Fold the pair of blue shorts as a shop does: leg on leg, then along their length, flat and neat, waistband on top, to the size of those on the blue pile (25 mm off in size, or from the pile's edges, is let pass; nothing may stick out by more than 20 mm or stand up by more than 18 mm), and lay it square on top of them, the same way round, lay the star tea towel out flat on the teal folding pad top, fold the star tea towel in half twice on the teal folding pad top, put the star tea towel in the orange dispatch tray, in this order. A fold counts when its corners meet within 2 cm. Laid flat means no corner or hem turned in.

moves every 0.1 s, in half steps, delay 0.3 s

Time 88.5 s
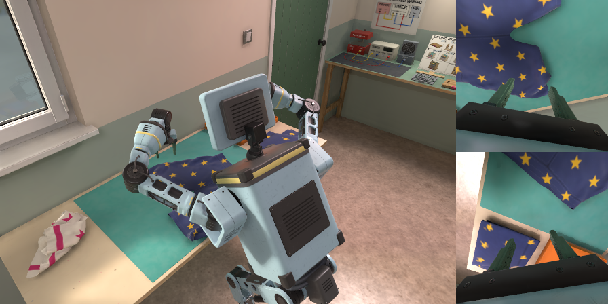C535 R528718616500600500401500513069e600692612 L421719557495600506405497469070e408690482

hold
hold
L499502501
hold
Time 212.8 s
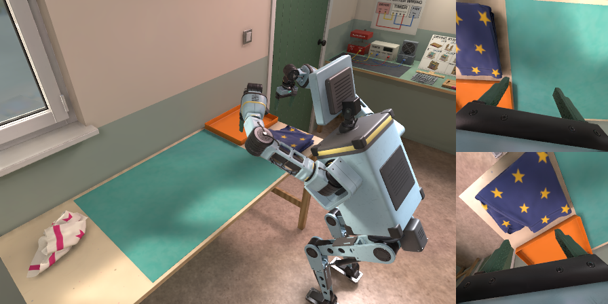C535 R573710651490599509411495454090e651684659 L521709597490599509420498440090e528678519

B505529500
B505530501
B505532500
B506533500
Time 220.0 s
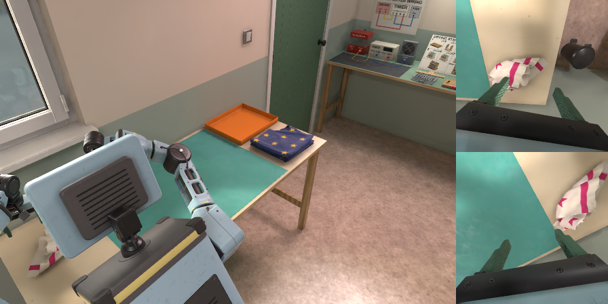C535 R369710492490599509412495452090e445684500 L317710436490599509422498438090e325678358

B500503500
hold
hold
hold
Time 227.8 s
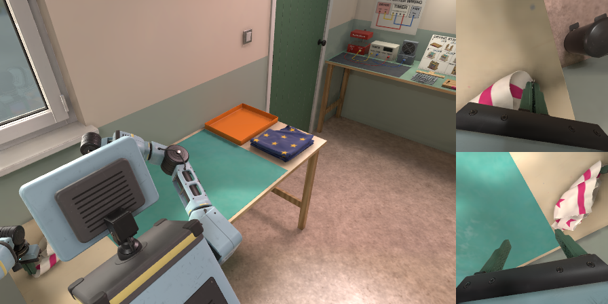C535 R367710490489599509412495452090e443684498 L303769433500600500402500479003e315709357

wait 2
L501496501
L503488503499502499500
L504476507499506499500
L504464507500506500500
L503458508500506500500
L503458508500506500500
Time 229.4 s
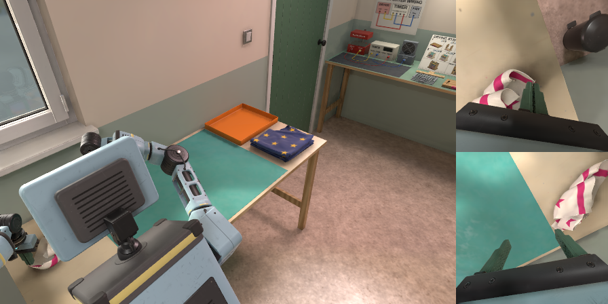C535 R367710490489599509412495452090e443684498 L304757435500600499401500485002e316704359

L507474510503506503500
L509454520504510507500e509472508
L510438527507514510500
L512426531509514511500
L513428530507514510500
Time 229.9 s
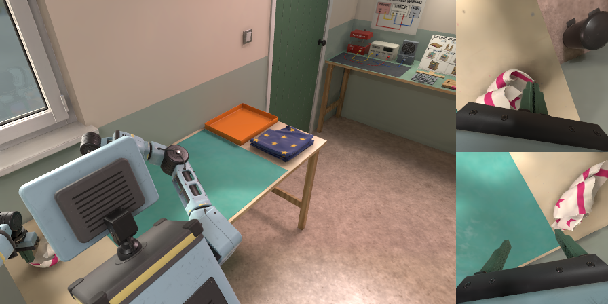C535 R367710490490599509412495452090e443684498 L305754436499600501401499488002e316703359

L512426531507514510500
L513428530507514510500e519460518
L516428530509514511500
L517428528509514511500
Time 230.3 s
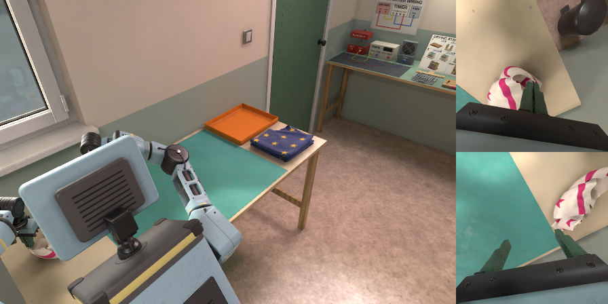C535 R367710490490599509412495452090e443684498 L307738443491599507400491498002e319695363

L513428527509514511500
L509428525509514511500
L504424521510514515500e520460505
L503420514510512521500
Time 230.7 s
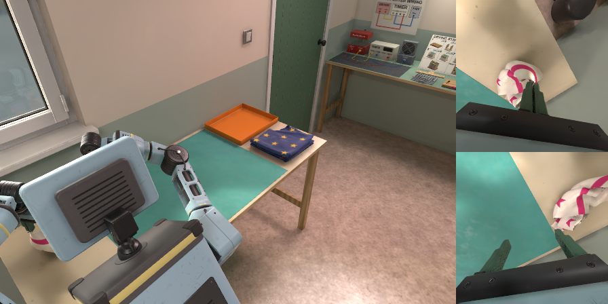C535 R367710490490599509412495452090e443684498 L310723449484598514402483508002e323688366

L503418508513510524500
L504420507514510525500
L503420506514510525500
L503420508513510524500e517462489
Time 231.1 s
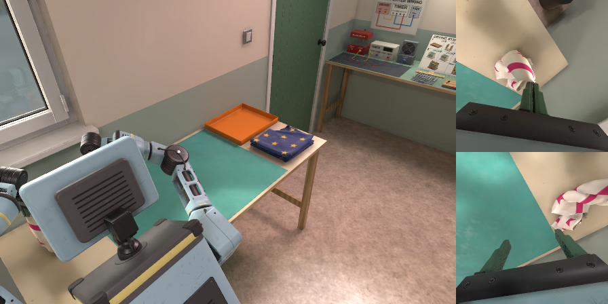C535 R367710490490599509412495452090e443684498 L311706453474594523406470515002e327680367

L500420508513510524500
L500422508513510524500e510484496
L501422507512510525500
L501422507512510525500e506494503
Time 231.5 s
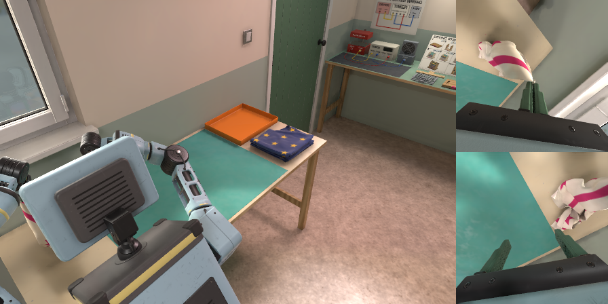C535 R367710490489599509412495452090e443684498 L312689455459585534414452518002e330672365

L503416508514510525500
L501420507514510525500e504498504
L503418506514510525500
L503420506513510524500e504496507
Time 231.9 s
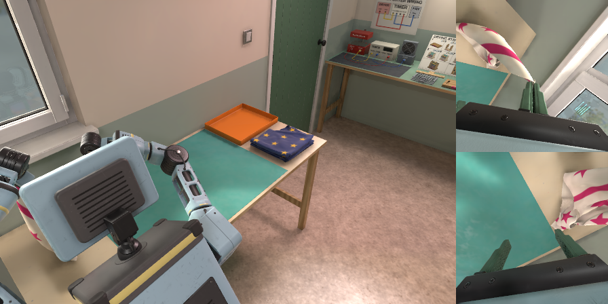C535 R367709490489599509412495452090e443684498 L312672456448573545426435519002e332669364

L504414501513508524500
L501416499512508525500e509496508
L503414497512506528500e509500514
L501416499513502527500
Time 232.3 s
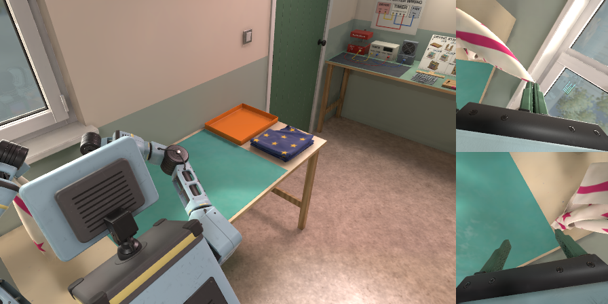C535 R367709490489599509412495452090e443684498 L313654457440557556441421517002e333667365

L501412496513502527500e514490511
L501414490512502528500
L501416490512502528500e511494511
L504414490513502527500e513496515
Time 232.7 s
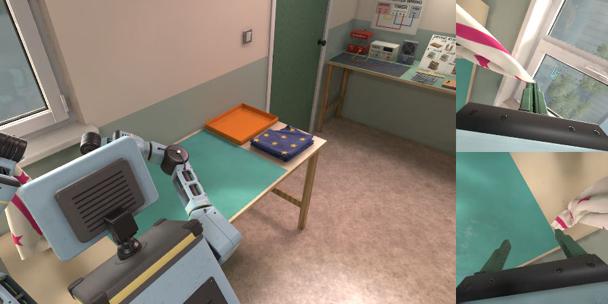C535 R367710490489599509412495452090e443684498 L313635457432540562458410511002e336666367

L504416493513502527500e513494515
L504414493512502528500
L506414489513502527500e517486508
L507416487513502527500
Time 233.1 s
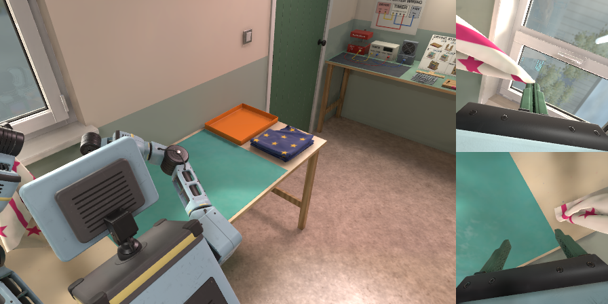C535 R367710490490599509412495452090e443684498 L314617455428520566477403504002e339664370

L508418491513502527500e518486507
L508418491513500527500e521488513
L506436494510500521500
L501458496506502514500
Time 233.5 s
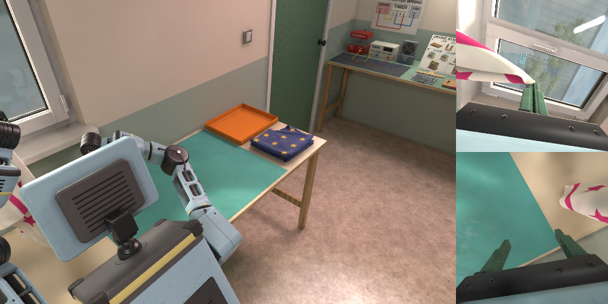C535 R367710490490599509412495452090e443684498 L315599453426500568496400496002e342661371

L500478497
hold
L500500500501500501500
L500500500
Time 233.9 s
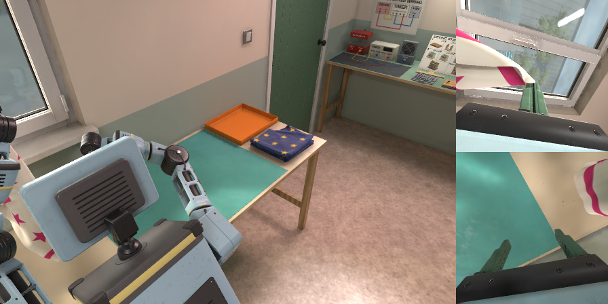C535 R367710490490599509412495452090e443684498 L316587451428487568509401491002e346659373

hold
hold
hold
hold
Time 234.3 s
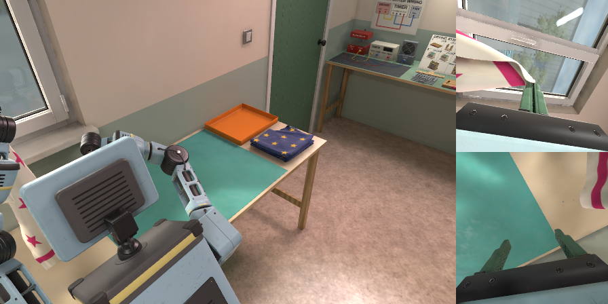C535 R367710490490599509412495452090e443684498 L316586451428486568510401490002e346659373

hold
hold
hold
hold
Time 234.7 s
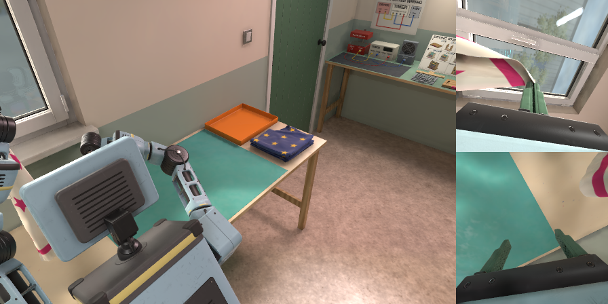C535 R367710490489599509412495452090e443684498 L316586451428486568510401490002e346659373

hold
hold
hold
hold
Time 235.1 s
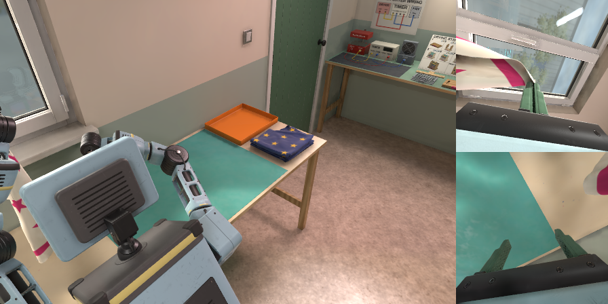C535 R367710490489599509412495452090e443684498 L316586451428486568510401490002e346659373

hold
hold
hold
hold
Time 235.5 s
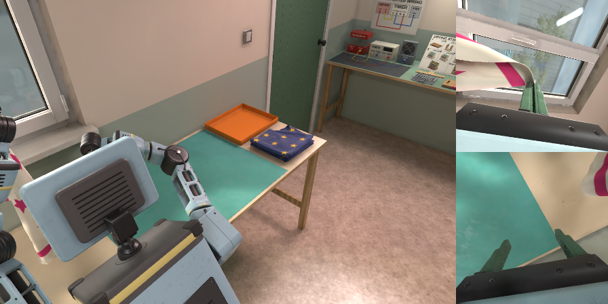C535 R367710490489599509412495452090e443684498 L316586451428486568510401490002e346659373

hold
hold
B500499500
B500496500
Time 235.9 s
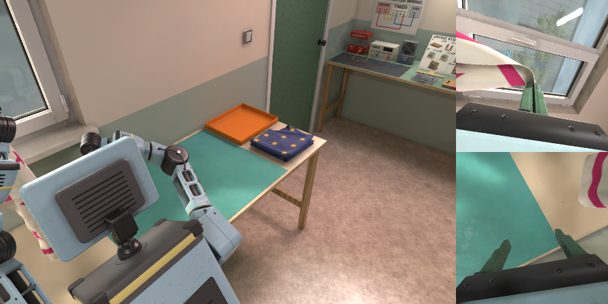C535 R367710490490599509412495452090e443684498 L316586451428486568510401490002e346659373

B499493500
L503500503 B499491500
B499489500
B499486500
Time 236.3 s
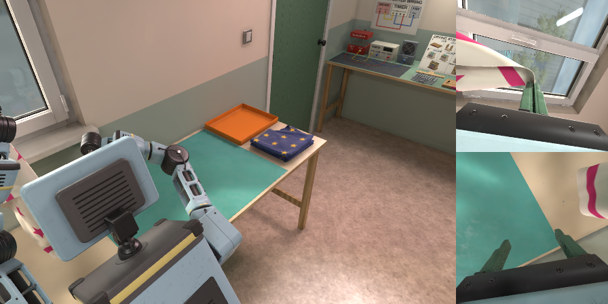C535 R367710491490599509412495452090e443684499 L316586452428486568510401490002e347659373

B498483499
B498481499
B498479499
B498476500
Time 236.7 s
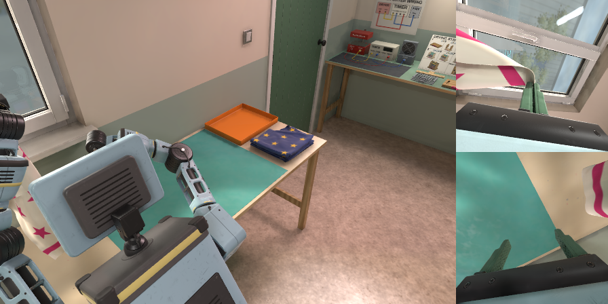C535 R371710494490599509412495452090e447684502 L320587455428486568510401490002e350659376

B498474500
B498472500
B497471499
B497469499
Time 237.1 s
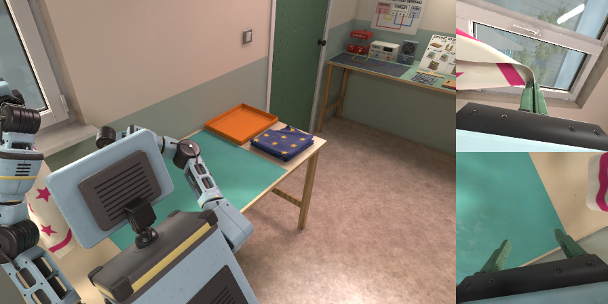C535 R379710501490599509412495453090e454684508 L328587462428486568510401490002e357659383

B497467499
B497465500
B497464500
B497463499
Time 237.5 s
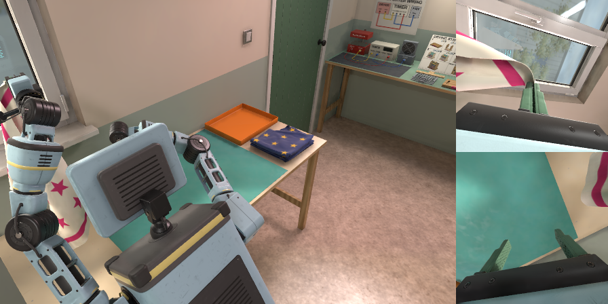C535 R388710510490599509412495453090e463684517 L337586471428486568510401490002e366659392

B496462499
B496462499
B496461499
B497460499
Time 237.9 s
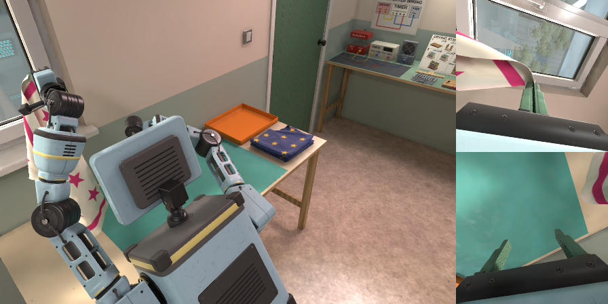C535 R400710521490599509412495453090e475684527 L349587483428486568510401490002e377659402

B497459499
B496459499
B496459499
B496460500
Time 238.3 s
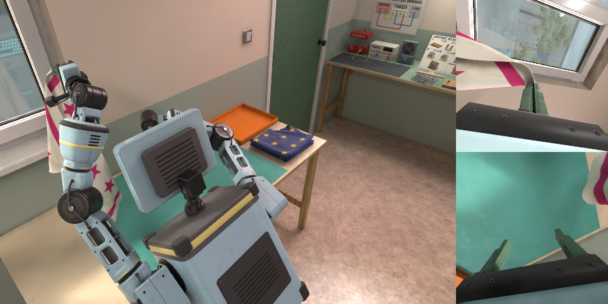C535 R413710533490599509412495453090e487684539 L362586495429486569510401490002e390659414

B497460500
B497461499
B496461499
B496462499
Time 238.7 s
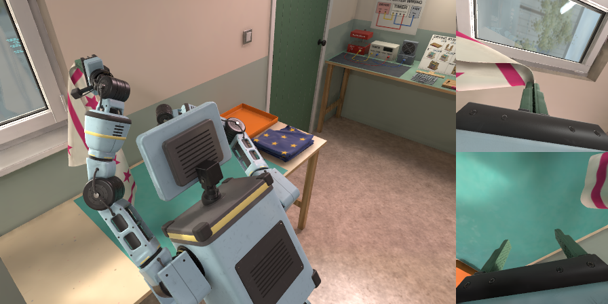C535 R426710545490599509412495453090e501684551 L375586507429486569510401490002e403659426

B497463499
B497464499
B497466500
B497467500
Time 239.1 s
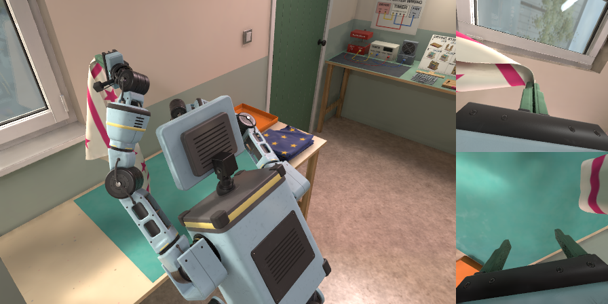C535 R439710556490599509412495454090e513684562 L388586518429486569510401490002e415659438

B497469499
B497470499
B498472499
B498475500
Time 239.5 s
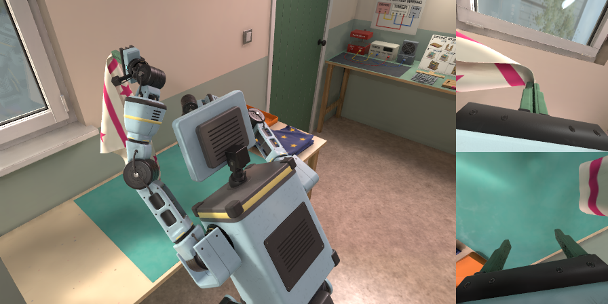C535 R450710566490599509411495454090e525684572 L398586529429486569510401490002e426659448

B498477500
B498479500
B498481499
B498483499
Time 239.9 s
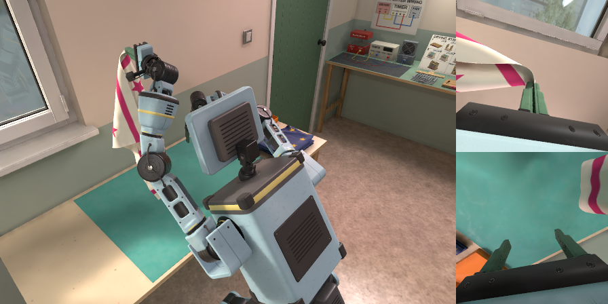C535 R459710575490599509411495454090e534684581 L407587537429486569510401490002e435659457

B499486500
B499489500
B499491500
B499494500
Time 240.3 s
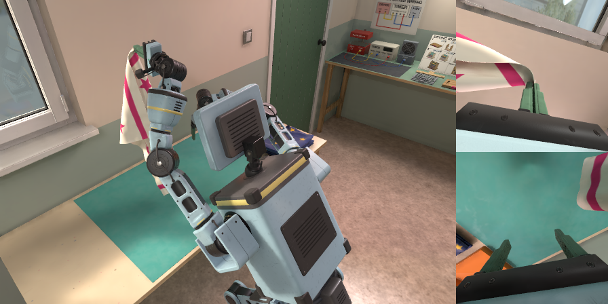C535 R465710580490599509411495454090e540684586 L413586542429486569510401490002e441659462

B500497500
hold
hold
hold
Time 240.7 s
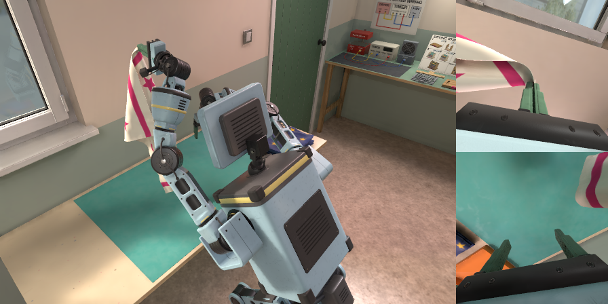C535 R467710582490599509411495454090e543684589 L416586545429486569510401490002e444659465

hold
hold
R503500500496504501500
R507498499492508503503
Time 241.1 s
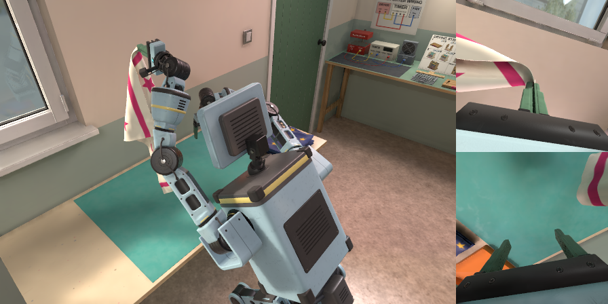C535 R467710582490599509411495454090e543684589 L416587545429486569510401490002e444659465

R516494498484514504500
R520492497477518506494
R520494497475520509500
R520494497475520509496
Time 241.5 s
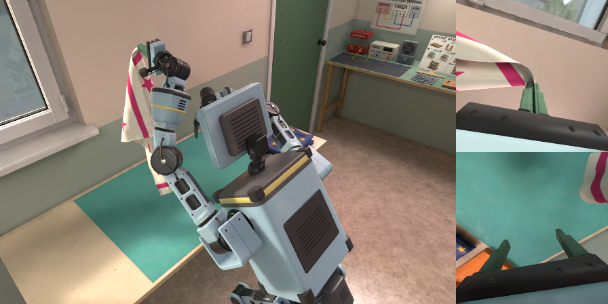C535 R468709582489599505410492458093e544685590 L416587545429486569510401490002e444659465

R520492497473520507500
R520492497475520506500
R518492498476520507500
R518492498475522509497
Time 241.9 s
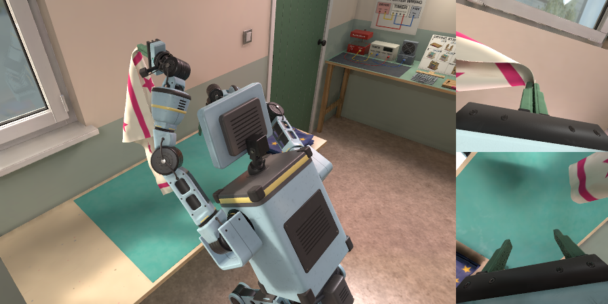C535 R473708581482598489405480475085e550688593 L416587545429486569510401490002e444659465

R520492500473522507507
R520494500475520506500
R518492501476520507500
R517492500475520509500
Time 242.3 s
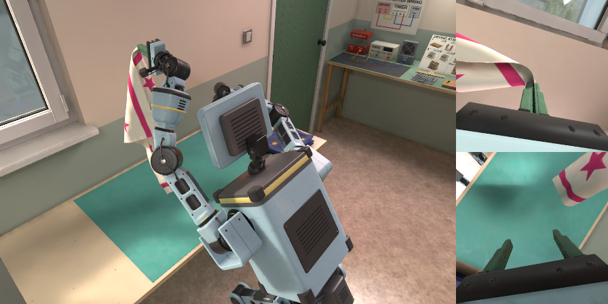C535 R477706581474593474404472494082e557691597 L416586545429486569510401490002e444659465

R516492498475520509500
R513492498473520507503
R506492497473518507500
R499492496473516507495
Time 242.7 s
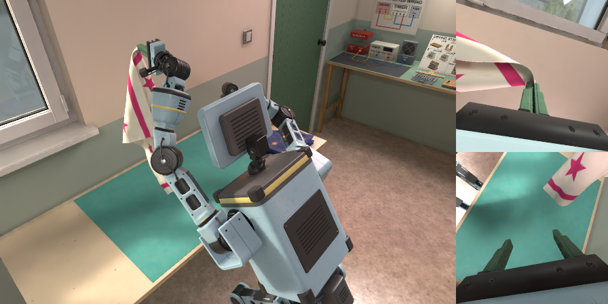C535 R481704581464585462407467514082e566696600 L416587545429486569510401490002e444659465

R494494494472516506500e524516504
R494492494470516507500
R494492494472516509500
R493492496472516509500
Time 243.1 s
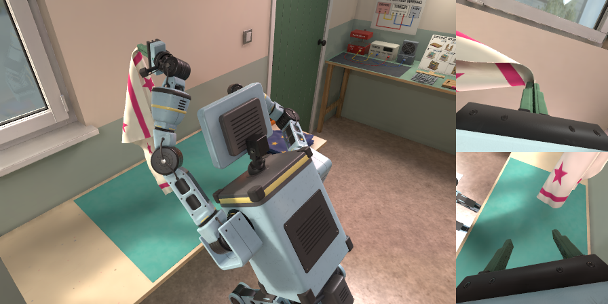C535 R481703580455575451411468533080e572701602 L416586545429486569510401490002e444659465

R494492497473516507500
R496492496473516507500
R496492496472516509500
R494494497470516507500
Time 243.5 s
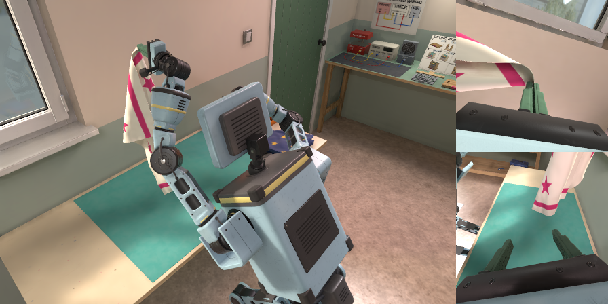C535 R480701579444561443418472550080e577705602 L416587545429486569510401490002e444659465

R496492499470516507500
R494490497472516509500
R496492499473518507500
R494492500473518507500
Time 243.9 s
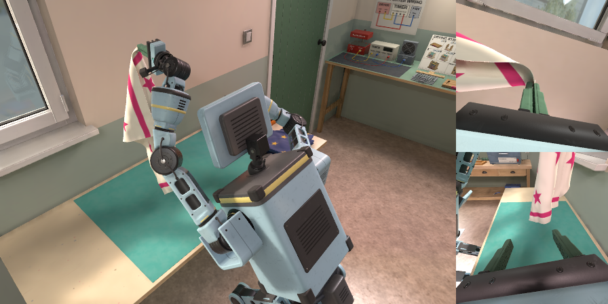C535 R479699579435545439426480565080e582709603 L416587545429486569510401490002e444659465

R494492500472516509500
R494492500473514507500
R497494500479512504500
R500494500484508504500
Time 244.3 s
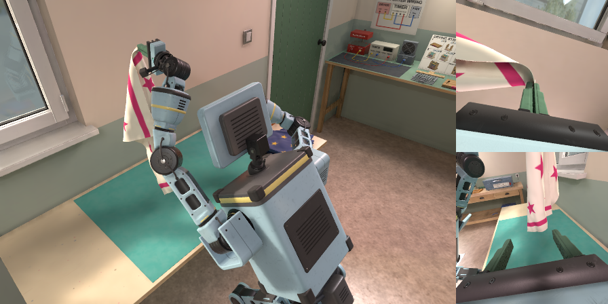C535 R478697578425529441436491577080e588714602 L416586545429486569510401490002e444659465

R500498500
hold
hold
hold
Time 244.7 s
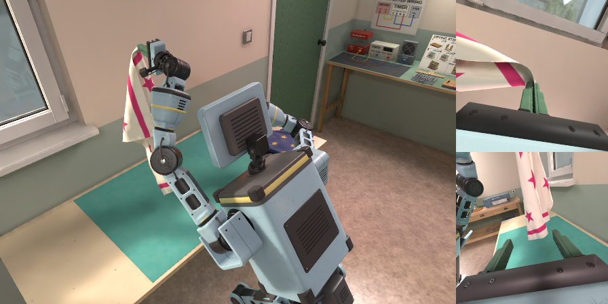C535 R477696578419518444443500582080e592717602 L416586545429486569510401490002e444659465

hold
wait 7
R500502497 L501500499500504500500
R500504494500500500503 L504500496500508500500
R499506490e503494500 L506500489500514500500
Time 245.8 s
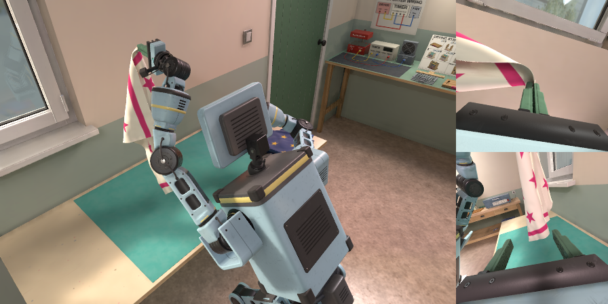C535 R477696578419517443443500582080e592717602 L416587545429486569510401490002e444659465

R497506489500498500497 L507498484500518500500
R497506486 L508500483500520500500
R497508486500498500495 L513500484500522500500
R500508489500496500505 L511500486500522500500
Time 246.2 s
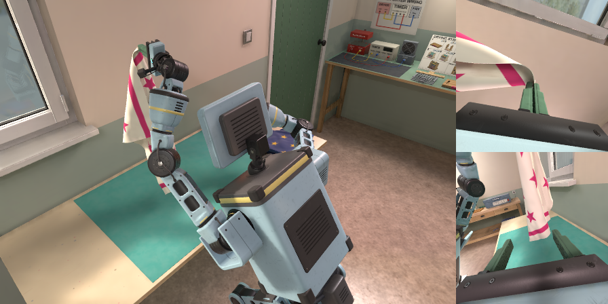C535 R477697577420517443442500582080e593717602 L417587543435486574509401489002e442660464

R500508489 L510498484500522500500
R501508487500498500500 L510500484500522500500
R500510486500498500500 L511500483500522500500
R498508487500496500500 L511498483500522500500
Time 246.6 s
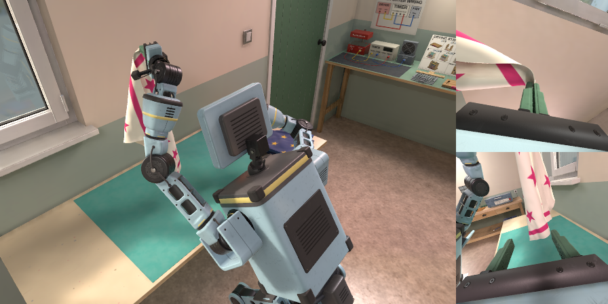C535 R477699574421517441440500580075e592717602 L419586540447486584507401488002e437662460

R498508487500496500497 L513500484500522500500
R500508489500498500507 L513500484500520500500
R498508487500498500500 L511498483500520500500
R500508486 L513498484501522501500
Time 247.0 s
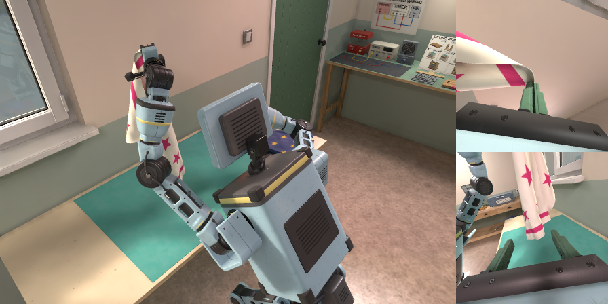C535 R477700571422517440439500579072e592718602 L422586536462486591505401487002e434665458

R500508486500496500497 L510502484500522500500
R500508489 L508502486500522500500
R498508487500498500506 L511500486500522500500
R498508487500498500500 L513500484500522500500
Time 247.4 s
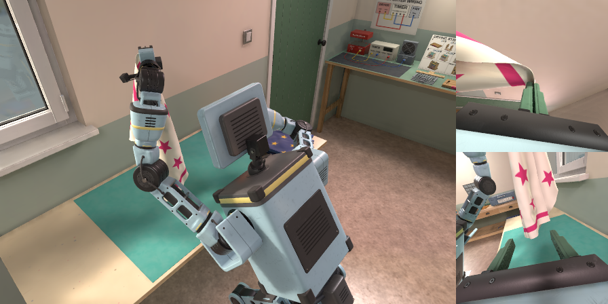C535 R477702569423517439438500578072e592719602 L424586533476486596503401486002e431667456

R498506487500496500500 L511500483500522500500
R498506487 L511500483500522500500
R498506487500498500500 L513500484500520500500
R500508489500498500500 L513498484500520500500
